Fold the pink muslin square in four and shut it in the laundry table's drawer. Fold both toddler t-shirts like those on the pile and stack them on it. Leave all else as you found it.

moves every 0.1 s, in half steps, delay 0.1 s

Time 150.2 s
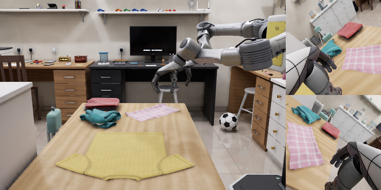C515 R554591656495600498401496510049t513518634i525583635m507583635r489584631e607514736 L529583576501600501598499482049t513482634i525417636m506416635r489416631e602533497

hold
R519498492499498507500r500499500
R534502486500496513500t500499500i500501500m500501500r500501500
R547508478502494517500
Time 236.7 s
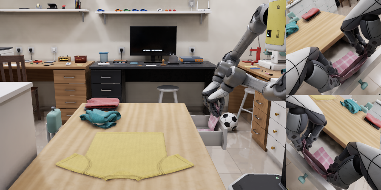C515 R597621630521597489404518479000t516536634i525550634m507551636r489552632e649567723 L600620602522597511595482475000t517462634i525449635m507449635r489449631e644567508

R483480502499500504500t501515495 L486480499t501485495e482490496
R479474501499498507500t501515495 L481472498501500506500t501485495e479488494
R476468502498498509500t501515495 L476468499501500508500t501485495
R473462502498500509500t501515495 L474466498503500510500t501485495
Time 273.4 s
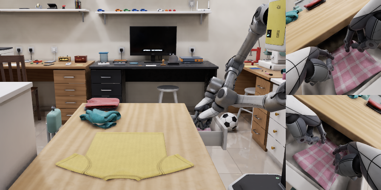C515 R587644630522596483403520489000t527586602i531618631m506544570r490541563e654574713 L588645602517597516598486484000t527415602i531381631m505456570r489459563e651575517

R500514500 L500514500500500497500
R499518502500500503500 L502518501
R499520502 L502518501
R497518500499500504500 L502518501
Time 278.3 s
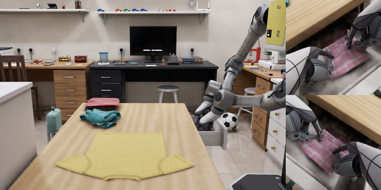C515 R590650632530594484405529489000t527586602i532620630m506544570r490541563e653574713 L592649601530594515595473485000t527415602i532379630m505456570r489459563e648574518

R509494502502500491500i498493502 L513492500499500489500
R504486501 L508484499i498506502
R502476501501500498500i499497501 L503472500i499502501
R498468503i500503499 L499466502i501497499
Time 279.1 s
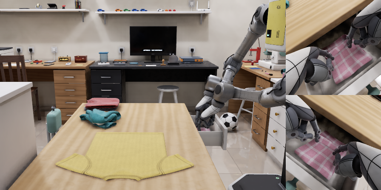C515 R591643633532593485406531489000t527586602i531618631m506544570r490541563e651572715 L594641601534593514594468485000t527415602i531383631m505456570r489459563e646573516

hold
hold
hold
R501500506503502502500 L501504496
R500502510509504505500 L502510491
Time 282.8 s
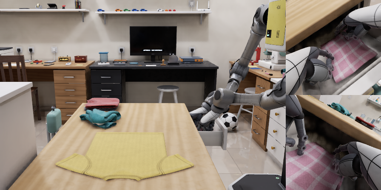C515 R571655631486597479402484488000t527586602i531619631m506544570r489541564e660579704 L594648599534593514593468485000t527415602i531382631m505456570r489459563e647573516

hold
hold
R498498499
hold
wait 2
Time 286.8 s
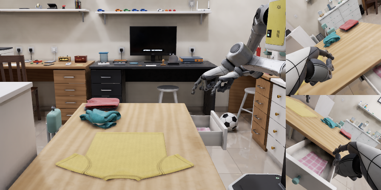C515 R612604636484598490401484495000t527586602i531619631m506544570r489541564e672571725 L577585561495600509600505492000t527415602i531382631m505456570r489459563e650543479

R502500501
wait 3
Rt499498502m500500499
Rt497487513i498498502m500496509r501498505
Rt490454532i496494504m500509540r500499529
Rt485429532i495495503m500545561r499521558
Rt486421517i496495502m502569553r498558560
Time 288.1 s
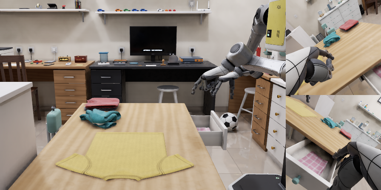C515 R612604636484598490401484495100t509493634i525611635m506610636r489602633e672571725 L577585561495600509600505492000t527415602i531382631m505456570r489459563e650543479

Rm500502500r500510499 Lt500502502
Lt496514515i499501502m500504509r500502505
Lt489549533i496504503m500491540r500502528
Lt485577531i495504503m500455562r499479558
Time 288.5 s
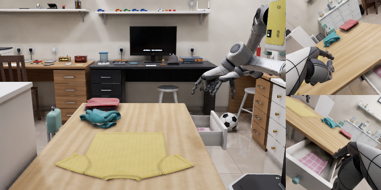C515 R612604636484598490401484495103t509490633i525612635m506612635r489613632e672571725 L577585561495600509600505492000t525422611i530381632m505459575r489461567e650543479

Lt486577515i496505502m501431553r498441561
Li498503501m501441524r499428538
Lt496525495m501477503r501448510
Lm501489499
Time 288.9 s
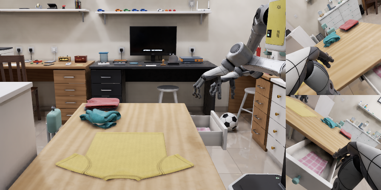C515 R612604636484598490401484495103t509490633i525612635m506612635r489614632e672571725 L577585561495600509600505492097t510504635i525387635m506394636r488400634e650543479

Lr501492498
Lt500501500m500494500
R504500501500500503500t501506501i500499500m500498500r500498500
R506506499501500506500i500496500m500495500r500495500
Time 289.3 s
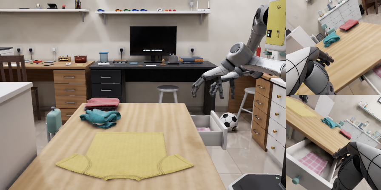C515 R612604636484598490402483495103t509490633i525612635m506612635r489614632e672571725 L577585561495600509600505492104t509511633i525388635m507387635r489387631e650543479

R507512498502500507500t501507501i500494500m500493500r500493500
R508516499501500508500t501506500i500494499r500491500
R508520499500500510500t501506500i500495499m500494500r500495500
R511520499501500511500i500494499m500493500r500494500
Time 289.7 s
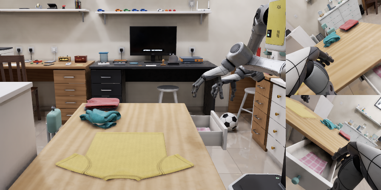C515 R613606636479597491403478495088t510499634i525602636m506605635r489604632e675572725 L577585561495600509600505492104t509510633i525388635m507387635r489387631e650543479

R512522497503500512500t501506500m500490500r500495500
R512524497502500514500t501508500i500494500m500490500r500492500
R510526497502498514500t502510500i500493500m500489500r500491500e507500501
R510528497502498514500t502511500i500490500m500489500r500489500e506502499
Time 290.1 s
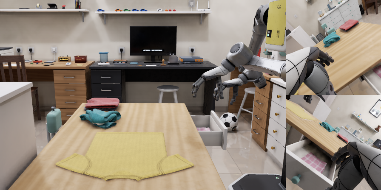C515 R615611635469595493405469494071t511507634i525596635m506594635r489597632e679573724 L577585561495600509600505492104t509510633i525388635m507387635r489387631e650543479

R511528496502498514500t502511500i500489500m500489500r500489500e508504496
R512528494502500514500t502511500i500489500m500489500r500489500e511504493
R511528496500500513500t501509500i500489500m500495500r500489500e509504492
R510530497500500513500t501509500i500489500m500495500r500489500e505504494
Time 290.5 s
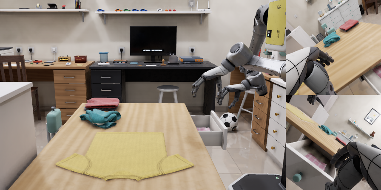C515 R617617634460591494409459493044t514520634i525582636m506580635r489583632e681573723 L577585561495600509600505492104t509510633i525388635m507387635r489387631e650543479

R507532498500498513500t501508501i500489500m500494500r500489500
R502534497500498513500t501509500i500495500m500491500r500494500
R500536497500500513500t501509500i500495500m500489500r500494500
R500542497499500512500t501504500i500495500m500495500r500494500
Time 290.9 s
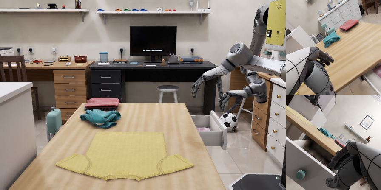C515 R617623633451587494413451493025t515531634i525571636m506572635r489571632e682574722 L577585561495600509600505492104t509510633i525388635m507387635r489387631e650543479

R499544494499500512500t500503500i500494500m500495500r500494500
R496544495499500512500t501503500i500494500m500495500r500494500
R495540496499500512500t501504500i500494500r500494500
R492532497497500510500t501504500i500494500m500495500r500494500
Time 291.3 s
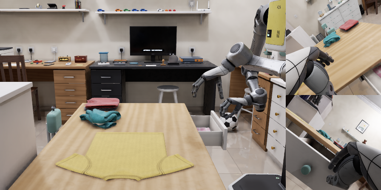C515 R616633632443582493418443493013t516535634i525564636m506564636r489564632e681577717 L577585561495600509600505492104t509510633i525388635m507387635r489387631e650543479

R492526497498500509500t501504500i500494500m500495500r500494500
R491520495499500507500t501504500i500494500m500495500r500494500e484508482
R491514495499502507500t501504500i500495499m500494499
R485510496499504507500t501504500
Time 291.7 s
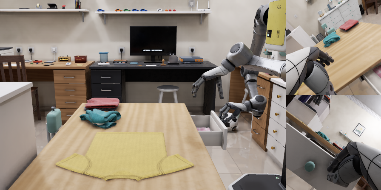C515 R614638631438578493422437494001t517540634i525557636m506558636r489556632e679579713 L577585561495600509600505492104t509510633i525388635m507387635r489387631e650543479

R480508497501504506500t501504500m500497500
R476504499499504504500i500501500m500501500
R477502500499502504500t500504499i499497500m500499500
R476502502499502504500t501509497i499494498m501500500
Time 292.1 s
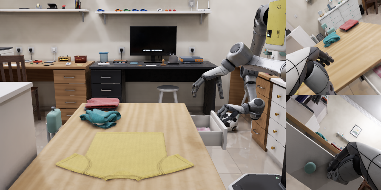C515 R610639630434575494425434496000t517543635i525556635m506552633r489555632e677580709 L577585561495600509600505492104t509510633i525388635m507387635r489387631e650543479

R470502502499502504500t501514495i498491497m500499500
R469502501499502504500t501514495m500499500
R467502500t501514495
R466500501500500503500t501513495
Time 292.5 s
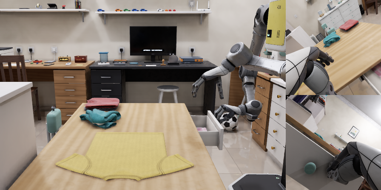C515 R604639630432573495427431498000t518545634i525555636m506551633r489555632e675581707 L577585561495600509600505492104t509510633i525388635m507387635r489387631e650543479

R465500503499500504500t501513495
R463500502499500504500t501513495
R460500502500502503500t501513495
R460500502500502503500t501513495
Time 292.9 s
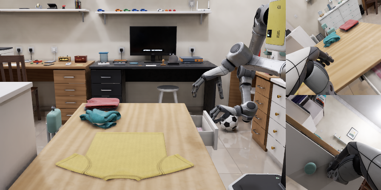C515 R597639630429571495429429498000t518545634i524555636m506550633r489555632e671581706 L577585561495600509600505492104t509510633i525388635m507387635r489387631e650543479

R460500502500500503500t501513495
R460500502500500503500t501513495e468496493
R459500504500500503500t501513495
R459500504500500503500t501513495
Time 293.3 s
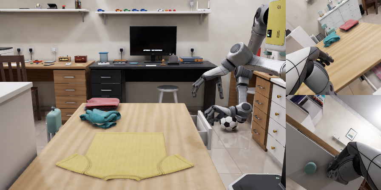C515 R589639631428569496431427498000t518545634i524555636m506550633r489555632e666581703 L578585561495600509600505492104t509510633i525388635m507387635r489387631e650543479

R459500504t501513495
R462500503499502502500t501513495
R462500503500502503500t501513495
R463500502500500503500t501513495
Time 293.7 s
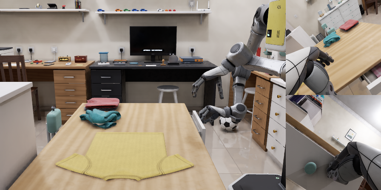C515 R581639631426567496433426499000t518545634i524555636m506551633r489555632e661581701 L577585561495600509600505492104t509510633i525388635m507387635r489387631e650543479

R465500503499500502500t501513495
R468498503499500502500t501513495
R469498504500502503500t501513495
R472498503500502503500t501513495
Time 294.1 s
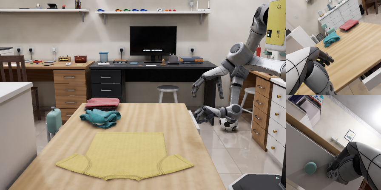C515 R575640631425566496434425499000t518545634i524554635m506551633r489555632e657580699 L577585561495600509600505492104t509510633i525388635m507387635r489387631e650543479

R475498503500502503500t501513495
R475500503500502503500t501513495
R476500502499502504500t501513495
R476498502t501513495
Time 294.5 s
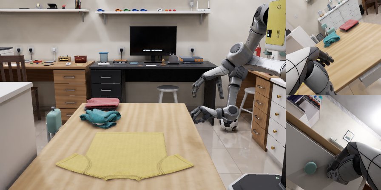C515 R570640631423564497436423500000t518545634i524554635m506551634r489555632e655580697 L578585561495600509600505492104t509510633i525388635m507387635r489387631e650543479

R478498503500502503500t501513495i499493497
R480498502500504503500t501514495
R483498502t501514495
R486500502499502502500t501514495
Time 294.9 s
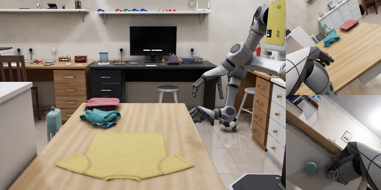C515 R566639631422562499438422501000t518545634i525553635m506551634r489555632e652580694 L577585561495600509600505492104t509510633i525388635m507387635r489387631e650543479

R488500503t501514495
R489500504500502500500t501514495
Rt501514495
R490500503t501514495
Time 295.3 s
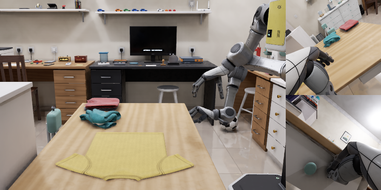C515 R565639631421561499439421502000t518544634i525553635m506550634r489555632e652580692 L578585561495600509600505492104t509510633i525388635m507387635r489387631e650543479

Rt501514495 L500498503
Rt501514495
Rt501514495
Rt501514495
R488500503t501514495
Rt501514495
R485498503t501514495
Rt501514495
Rt501514495
Rt501514495i498495498
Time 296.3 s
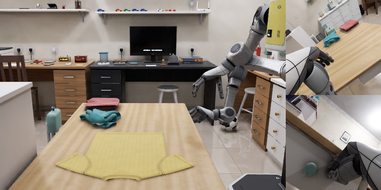C515 R565639631421561499439421502000t517544634i525552635m506549633r489555632e652580692 L578585561495600509600505492104t509510633i525388635m507387635r489387631e650543479

Rt501514495
Rt501514495
Rt501514495m500502500
Rt501514495
Rt501514495
Rt501514495
Rt501514495
Rt501514495
Rt501514495
Rt501514495
R495498506499500494500t501514495
R508494509499498492500t501514495
R524490508500496490500t501514495
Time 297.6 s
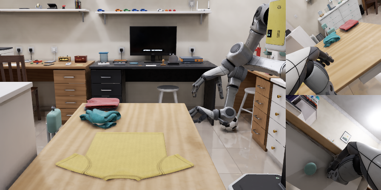C515 R565639631421562499438421502000t518544634i524554635m506550633r489555632e652580692 L577585561495600509600505492104t509510633i525388635m507387635r489387631e650543479

R541488506500496490500t501514495e518496542
R550488504499496489500t501513495
R545486504500496487500t501513495
R534480509500496487500t501510496i499493497m500499500r500501500
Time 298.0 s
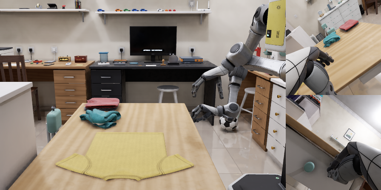C515 R573637632426568497432426500000t518546634i525555636m506552634r489555632e656580700 L577585561495600509600505492104t509510633i525388635m507387635r489387631e650544479

R527472511501498486500t500506498i499496498m500501500
R523462510501498483500t499497500i500503499m500506501r500505500
R521452509500498480500t499494501i500505500m500507501r500505500
R521444512500498477500t499495501e511482544
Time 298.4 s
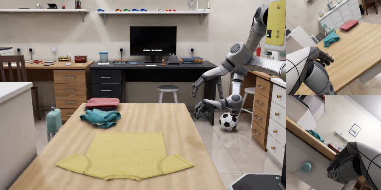C515 R579631634436576496424435498000t518545634i525557635m506556634r489558632e661578709 L577585561495600509600505492104t509510633i525388635m507387635r489387631e650544479

R517438514500498477500i500503501m500503501r500502500
R513436515500498477500t499497500i500503500m500504500r500503500
R509436517501498476500t499497500i500503500r500503500
R508438519501500476500e489480530
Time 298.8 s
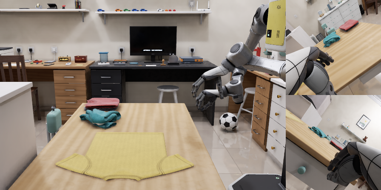C515 R582619637450587495413450497005t517540635i525561635m506561635r489562632e663574718 L577585561495600509600505492104t509510633i525388635m507387635r489387631e650544479

R506442518502500478500t500498500i500502500m500502500r500502500e480480525
R501448518502500478500t500497500i500503500m500503500r500503500e476480522
R493448522502500478500e471480521
R489450524502500478500t500498500m500502500r500502500e467476520
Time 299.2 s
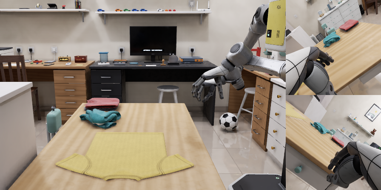C515 R583608640466594496406466496012t516537635i525565635m506565635r489565632e660570724 L577585561495600509600505492104t509510633i525388635m507387635r489387631e650544479

R483450528502500478500t500498500i500502500r500502500e461472520
R481452528502500478500t500497500i500503500m500503500r500503500e458468521
R478454531502500481500e456466521
R478456528502502481500t500498500i500502500m500503500r500502500e455466518
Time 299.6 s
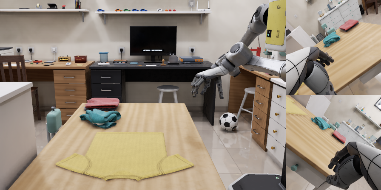C515 R580599646481598497402481495017t516534635i525568635m506567635r489568632e653564729 L577585561495600509600505492104t509510633i525388635m507387635r489387631e650543479

R476462527502502481500
R478466521501500486500t500497500i500503500m500503500r500503500
R485472516501500488500t499494500i500506500m500506500r500506500
R493480509t499491499i500509500m500508500r500509500
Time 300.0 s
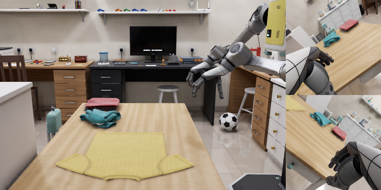C515 R575592651493600497400493495023t515531635i525570635m506570635r489571632e645557732 L577585561495600509600505492104t509510633i525388635m507387635r489387631e650543479

Rt498490499i500510500m500510500r500510500
R500496503500500500500
hold
hold
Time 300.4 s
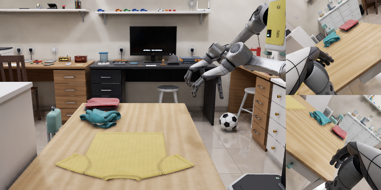C515 R574591652495600498400495496044t514521634i525581635m506581635r489581632e642555733 L577585561495600509600505492104t509510633i525388635m507387635r489387631e650543479

B501502500
B504508500
B508516500
B513524501
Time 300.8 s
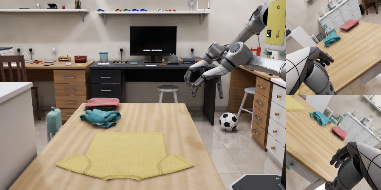C515 R574590651495600497400495496045t514520634i525581635m506582635r489582632e642555732 L577584560495600508600505492104t509510633i525388635m507387635r489387631e649543478

B517531501
B520538501
B523544501
B526550501
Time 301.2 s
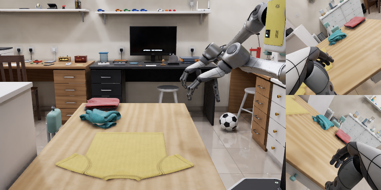C515 R565591636495600498400495495045t514520634i525581635m506582635r489582632e634555719 L569585545495600508600505492104t509510633i525388635m507387635r489387631e643543465

R502498497 B529554501
B531558501
B533561501
B534563501
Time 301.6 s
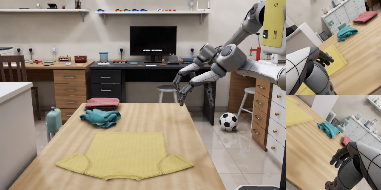C515 R552591612495600498400495495045t514520634i525581635m506582635r489582632e622555696 L556585521495600509600505492104t509510633i525388635m507387635r489387631e631543443

B534563502
B533563502
B532561501
B531559501
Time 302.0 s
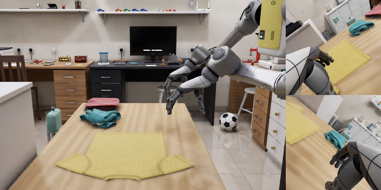C515 R538591585495600498400495495045t514520634i525581635m506582635r489582632e607555670 L542585494495600509600505493104t509510633i525388635m507387635r489387631e617543416

B529555501
B527551501
B525546501
B521539501
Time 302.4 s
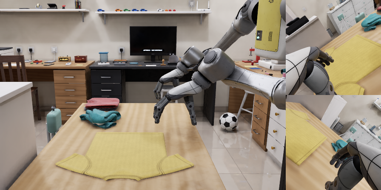C515 R525591561495600498400495494045t514520634i525581635m506582635r489582632e594555646 L529585470495599509600505493104t509510633i525388635m507387635r489387631e605543392

B517532501
B513525501
B510518500
B505510500
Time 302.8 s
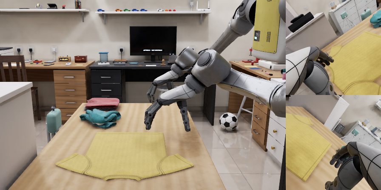C515 R518591548495600498400495494045t514520634i525581635m506582635r489582632e586555632 L523585457495599509600505493104t509510633i525388635m507387635r489387631e597543378

hold
hold
hold
hold
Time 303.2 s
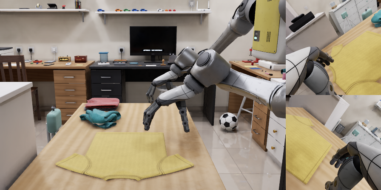C515 R518590547495600498400495494045t514520634i525581635m506582635r489582632e584555629 L522584456495600509600505493104t509510633i525388635m507387635r489387631e596543375

hold
hold
hold
hold
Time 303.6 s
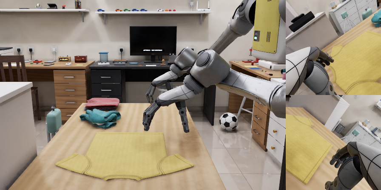C515 R517591547495600498400495494045t514520634i525581635m506582635r489582632e584555629 L522585456495600509600505493104t509510633i525388635m507387635r489387631e596543375

R501508496r500501500 L507508508500494500500t500497501i500503501m500502500r500502500
R497516488500502500500t500499500i500501500m500501500 L510520513498486499500t500496501i500504501m500501500r500505500
R495522481500504500500 L514528518497480498500t500491502i499506502m500502500r500506500
R496524476500504500500t500498500i500502500m500502500r500501500 L517532521497478498500t500498500i500503500m500502500r500502500
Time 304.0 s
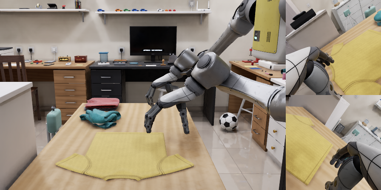C515 R517593545495600498400495495046t514520634i525582635m506582635r489583632e584557627 L523587458495600508600505500101t509507634i525391636m507388635r489390631e596547378

R494528475500504500500 L517538524497474498500t500498500i500504500m500505500r500503500
R492532474498504499500r500502500 L519542525496472499500t500499499i500503499m500506500r500505500
R491534473498504499500 L519544525496472499500i500503500m500508500
R492532474500504500500t500498500i500502500m500501500r500502500 L519544525495472496500t501496500i500503500r500505500e500548558
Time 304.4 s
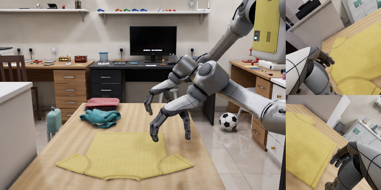C515 R515600540496600498400496498049t513518634i525583635m506584635r489584632e583561621 L526596462495600505598504519091t510503634i525396636m507394635r489395631e597559388

R492532474500504500500 L519544525495474496500i500504500m500505500r500505500e500542556
R493534477500504500500m500502500 L516542522496476499500t501495500i500505500m500505500r500505500e504538554
R495534481 L514542518496478499500t501493500i500507500m500505500r500505500e506534548
R496532482500502500500t500499500i500501500r500501500 L512540517497480498500t502491500i500504500m500506500r500505500e506528541
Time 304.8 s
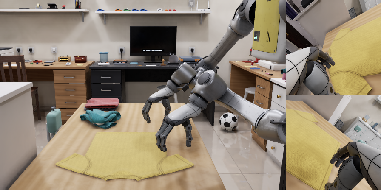C515 R513607535497600498400497501052t513517634i525585635m506585635r489585632e582565614 L530605467497600501593503537080t511498634i525401636m507401635r489401631e598568400

R498530486500502500500m500501500 L510536513498486499500t501491500i500503500m500505500r500505500
R500528490 L507532508500492500500t501497500i500503500m500505500r500505500
R501528496e501504496 L505530504500496500500t500497500m500505500r500504500
R501528498 L503528502i500503500
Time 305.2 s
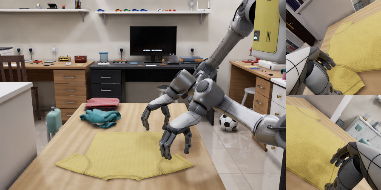C515 R512614532497600498400497502054t513516634i525586635m506586635r489586632e583568610 L531613470498600500589502546066t512490634i525406636m507408635r489408631e600573407

R500524500 L502526501i500503500
R503524500 L503524500t500497500i500501500
R503518500 L503520500t500500499
R504512501 L501514498t500499500m500501500r499502500
